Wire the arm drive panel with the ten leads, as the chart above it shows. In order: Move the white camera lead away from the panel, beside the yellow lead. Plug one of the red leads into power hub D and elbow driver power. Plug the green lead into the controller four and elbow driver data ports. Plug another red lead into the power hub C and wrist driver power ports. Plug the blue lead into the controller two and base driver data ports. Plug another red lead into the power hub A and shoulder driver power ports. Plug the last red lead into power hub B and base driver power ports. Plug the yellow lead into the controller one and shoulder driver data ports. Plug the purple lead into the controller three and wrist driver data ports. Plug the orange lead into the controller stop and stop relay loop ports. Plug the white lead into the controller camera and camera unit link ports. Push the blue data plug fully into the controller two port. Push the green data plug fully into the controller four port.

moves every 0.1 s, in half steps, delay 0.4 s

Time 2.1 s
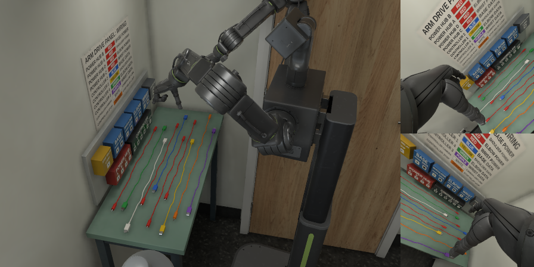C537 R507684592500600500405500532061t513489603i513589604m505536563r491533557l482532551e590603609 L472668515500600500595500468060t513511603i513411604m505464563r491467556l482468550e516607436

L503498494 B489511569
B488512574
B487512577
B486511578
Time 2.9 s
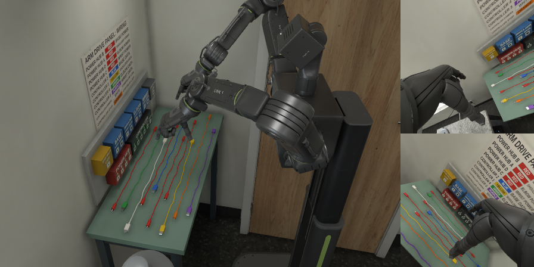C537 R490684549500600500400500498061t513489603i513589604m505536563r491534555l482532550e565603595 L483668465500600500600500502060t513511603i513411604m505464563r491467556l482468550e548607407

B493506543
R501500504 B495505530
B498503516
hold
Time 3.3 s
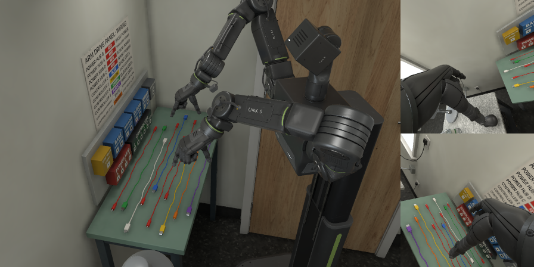C537 R488683522500600500402500479061t513489603i513589604m505536563r491534555l482532550e551603582 L498668439500600500598500521060t513511603i513411604m505464563r491467556l482468550e574607395

hold
hold
hold
hold
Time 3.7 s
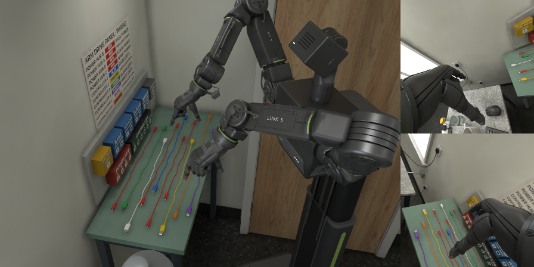C537 R488683512500600500404500471061t513489603i513589604m505536563r491534555l482532550e545603575 L505668429500600500596500529060t513511603i513411604m505464563r491467556l482468550e586607391

hold
hold
hold
hold
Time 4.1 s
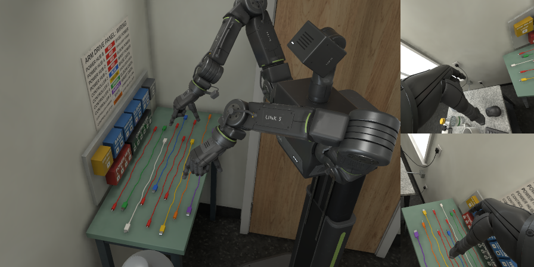C537 R488684513500600500404500471061t513489603i513589604m505536563r491534555l482532550e545603575 L504668430500600500596500529060t513511603i513411604m505464563r491467556l482468550e586607391

hold
R500498503499498501500
R496496507499494504500e494512517
R489492511499490507500e493524533
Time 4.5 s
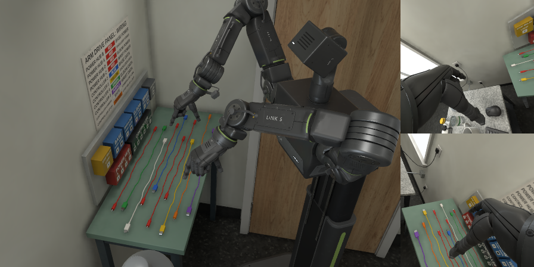C537 R488684513500600500404500471061t513489603i513589604m505536563r491534555l482532550e545603575 L504668430500600500596500529060t513511603i513411604m505464563r491467556l482468550e586607391

R480490520499486510500e490536547
R472490526500482514500e489550559
R465492535500480517500e487566572
R459494541500478523500e487584583
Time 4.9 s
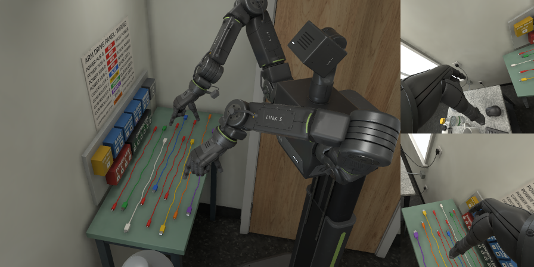C537 R487683513499600500405499470061t513489603i513589604m505536563r491534555l482532550e545603576 L504668430500600500596500529060t513511603i513411604m505464563r491467556l482468550e586607391

R452496548501476527500e489602591
R446502557503476531500e490620592
R444510562504476535500e494638591
R441522568506478537500e497660585
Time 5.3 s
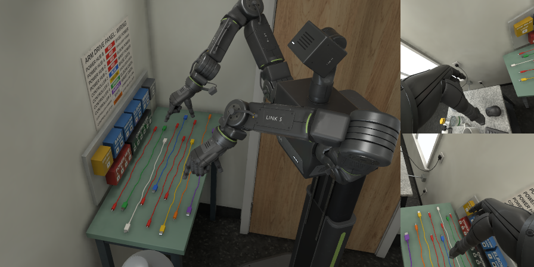C537 R482682517492600499408492461061t513489603i513589604m505536563r491534555l482532550e544610585 L504668430500600500596500529060t513511603i513411604m505464563r491467556l482468550e586607391

R439536572510482538500e500678574
R441548574513488538500e506696559
R445562572516492538500
R451576569518496538500e520716517
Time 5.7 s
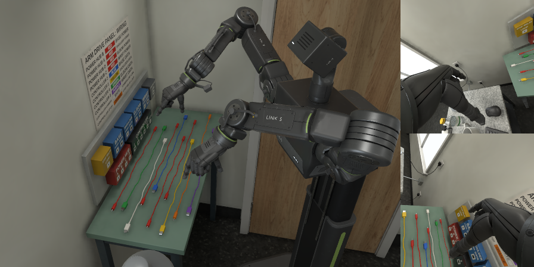C537 R473682526476597498417478449061t513489603i513589604m505536563r491534555l482532550e543627600 L504668430500600500596500529060t513511603i513411604m505464563r491467556l482468550e586607391

R458590559521500535500e527722493
R466604551526502531500e532722467
R475614537527506524500e534710443
R484620521530508518500e538704419
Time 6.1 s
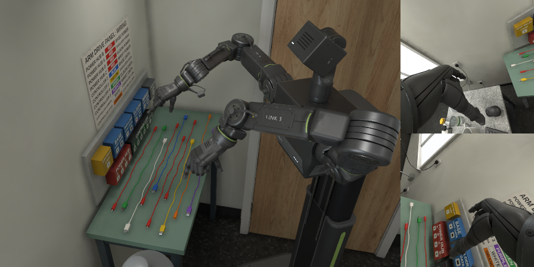C537 R461691539455589502428465440061t513489603i513589604m505536563r491534555l482532550e544665611 L504668430500600500596500529060t513511603i513411604m505464563r491467556l482468550e586607391

R492624506531508514500e539690398
R499626487533508507500e539674378
R506626469535508501500e537654364
R511620449535508496500e529632354
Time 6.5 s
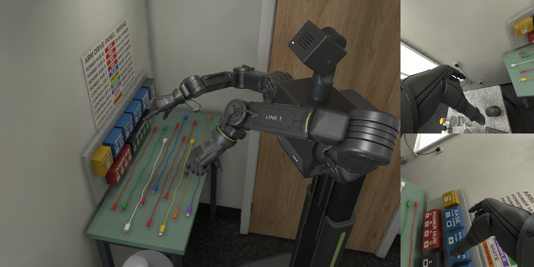C537 R456706546443581512433462437061t513489603i513589604m505536563r491534555l482532550e548691608 L504668430500600500596500529060t513511603i513411604m505464563r491467556l482468550e586607391

R515608431535504493500e522610350
R518594417534502491500e518588351
R520576409533498490500e515568357
R520558407530496490500e511552367
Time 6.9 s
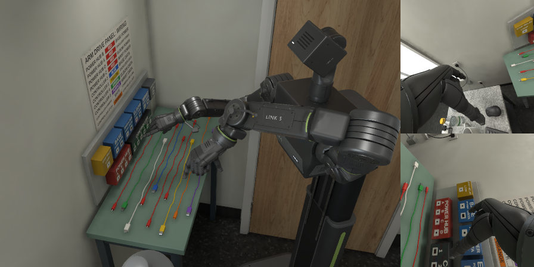C537 R455725545441575528431471434061t513489603i513589604m505536563r491534555l482532550e554719591 L504668430500600500596500529060t513511603i513411604m505464563r491467556l482468550e586607391

R520540409525494491500e508536381
R518528419521494493500e507526400
R515516434516494493500e506516421
R513510450511496494500e501510442
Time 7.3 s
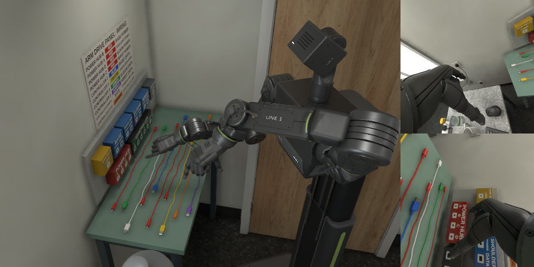C537 R457741532445571544430489430061t513489603i513589604m505536563r491534555l482532550e558737563 L504668430500600500596500529060t513511603i513411604m505464563r491467556l482468550e586607391

R508504469e501504465
Re501502482
hold
hold
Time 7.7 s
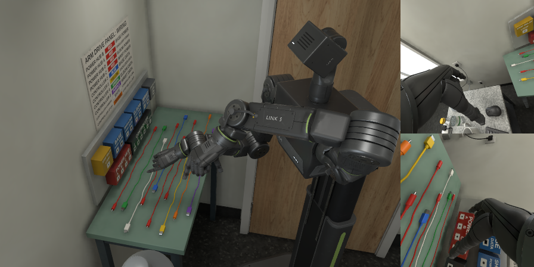C537 R460745521446569549431498427061t513489603i513589604m505536563r491534555l482532550e559740551 L504668430500600500596500529060t513511603i513411604m505464563r491467556l482468550e586607391

hold
hold
hold
R504498501
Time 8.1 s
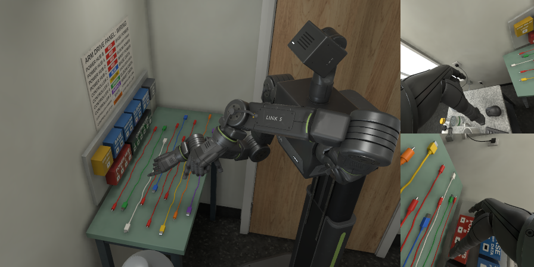C537 R460745518447568550432500427061t513489603i513589604m505536563r491534555l482532550e559740547 L504668430500600500596500529060t513511603i513411604m505464563r491467556l482468550e586607391

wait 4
R501498501 B501500495
B504499485
B507498471
B511496457
B514495445
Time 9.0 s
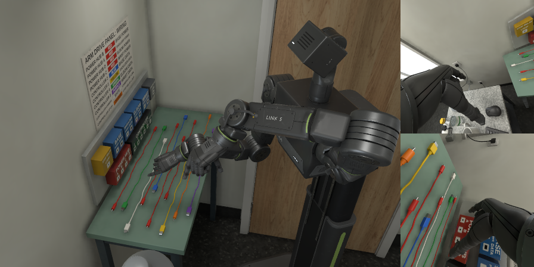C537 R460745518447569550432500427061t513489603i513589604m505536563r491534555l482532550e559740547 L504668430500600500596500529060t513511603i513411604m505464563r491467556l482468550e586607391

B516495436
B517494429
B518493425
B518493423
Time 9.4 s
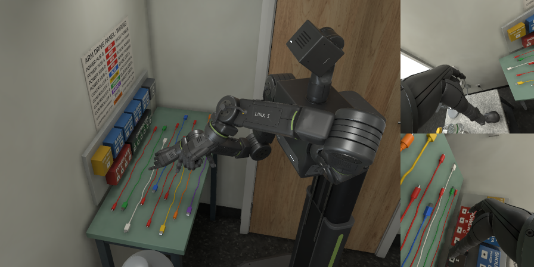C537 R460745532452568555425500434061t513489603i513589604m505536563r491534555l482532550e561740552 L495668440500600500598500519060t513511603i513411604m505464563r491467556l482468550e569607394

B518494425
B517495430
B516495438
B513495447
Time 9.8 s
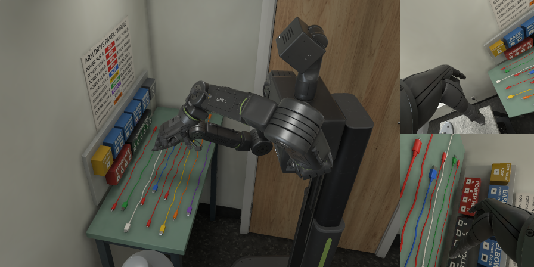C537 R463745562464569563413500451061t513489603i513589604m505536563r491534555l482532550e567740561 L478668465500600500600500498060t513511603i513411604m505464563r491467556l482468550e540607405

B510497459
B506498473
B503499487
hold
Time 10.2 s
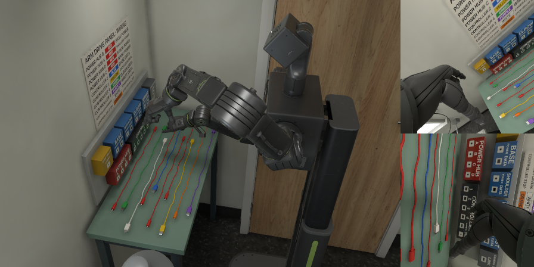C537 R471745587476569569406500467061t513489603i513589604m505536563r491534555l482532550e572740566 L468668488500600500598500481060t513511603i513411604m505464563r491467556l482468550e522607415

hold
hold
hold
hold
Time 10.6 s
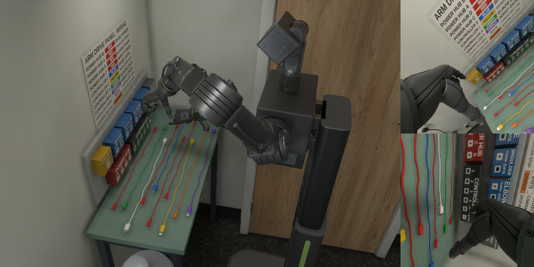C537 R477745599482569570403500476061t513489603i513589604m505536563r491534555l482532550e575740569 L465668501500600500596500472060t513511603i513411604m505464563r491467556l482468550e513607423

hold
hold
hold
hold
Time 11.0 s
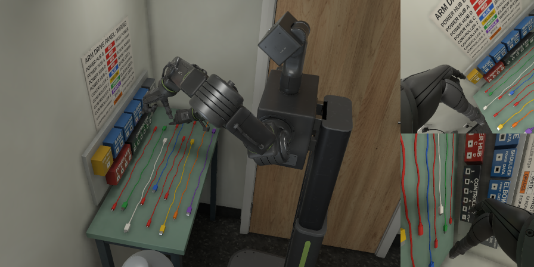C537 R477745598482568571403500476061t513489603i513589604m505536563r491534555l482532550e575740568 L465668500500600500596500472060t513511603i513411604m505464563r491467556l482468550e512607423

L497498494
L490496484503498503500
L477494469507494504500
L466494452510492507500e500530452
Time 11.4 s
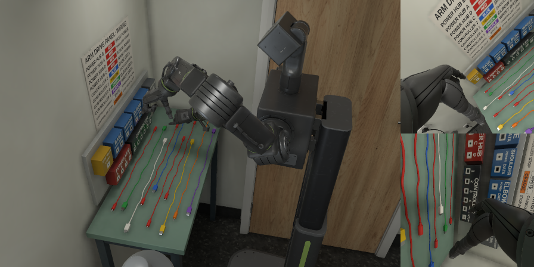C537 R477745598482569571403500475061t513489603i513589604m505536563r491534555l482532550e575740568 L465668500500600500596500472060t513511603i513411604m505464563r491467556l482468550e512607423

L455494432513488507500e500544435
L445500414514486508500e503558421
L439506397518482510500e508574409
L436518383520480511500e514590401
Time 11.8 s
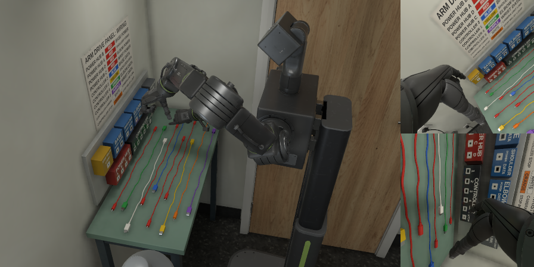C537 R476745599482569571403500475061t513489603i513589604m505536563r491534555l482532550e575740568 L464667498499600501596501473060t513511603i513411604m505464563r491467556l482468550e513608421

L438532370523478511500e521608397
L443552362521476510500e527626397
L449574359523474508500e532650400
L459598363524474507500e538670411
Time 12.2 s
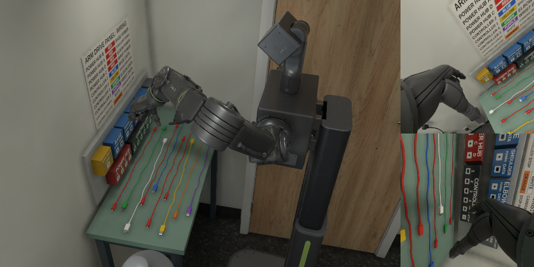C537 R477745598482569571403500475061t513489603i513589604m505536563r491534555l482532550e575740568 L454667485494599511598508481060t513511603i513411604m505464563r491467556l482468550e514620405

L470622374524474504500
L484642391525476503500
L497660415523478503500e559710469
L507672439516482504500e564716493
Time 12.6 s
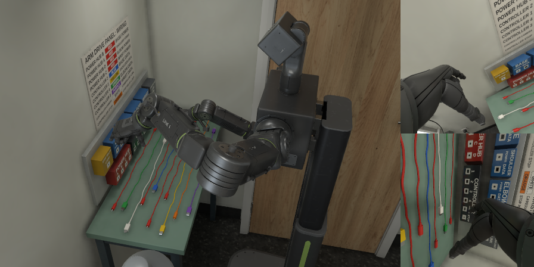C537 R477745598482569571403500475061t513489603i513589604m505536563r491534555l482532550e575740568 L444675463487597522599514495060t513511603i513411604m505464563r491467556l482468550e518642389

L513676462501490507500e561716521
L516678482483502511500e557710551
L513674499459514516500e552704578
L510664516436524518500e543694605
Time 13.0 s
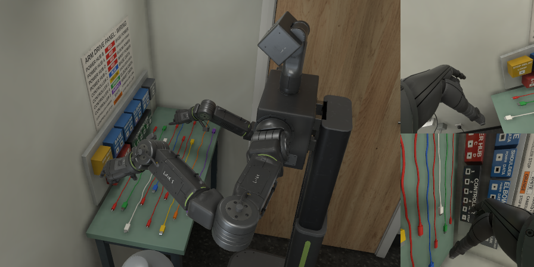C537 R476745598482569571403500475061t513489603i513589604m505536563r491534555l482532550e575740568 L440694448483593532599515508060t513511603i513411604m505464563r491467556l482468550e525665382

L507650535419532519500e533678626
L507630558411538516500e523658644
L507606578408542510500e514636656
L507580595411542507500e509612661
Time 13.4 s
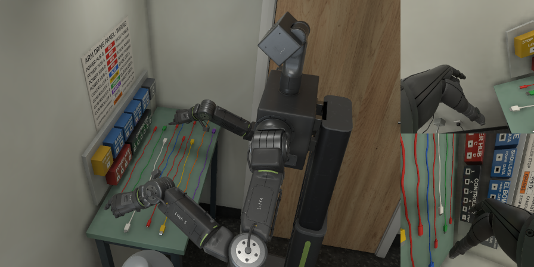C537 R476745598482569571403500475061t513489603i513589604m505536563r491534555l482532550e575740569 L441722442478593528597521509060t513511603i513411604m505464563r491467556l482468550e534699387

L507552606415542506500e505590660
L507528612424538506500e502568651
L509510607432536506500e500550639
L509494599442530504500e500536622
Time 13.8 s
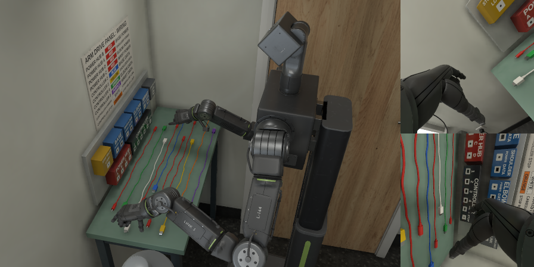C537 R476745598482568571403500476061t513489603i513589604m505536563r491534555l482532550e575740568 L442746449470594486593526476060t513511603i513411604m505464563r491467556l482468550e539729414

L507486586452526503500e500524605
L506482571460520503500e497514585
L506484554470516501500e499508564
L504488533482510501500e500504540
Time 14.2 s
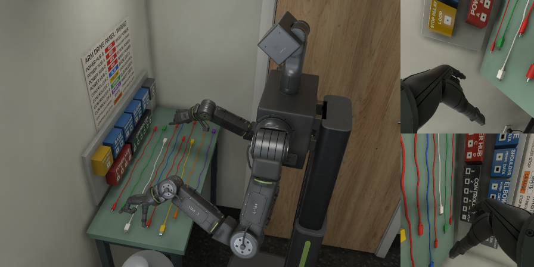C537 R477745598482569571403500476061t513489603i513589604m505536563r491534555l482532550e575740568 L443751463463583458586514451060t513511603i513411604m505464563r491467556l482468550e540737431

L503492517
L503496506
hold
hold
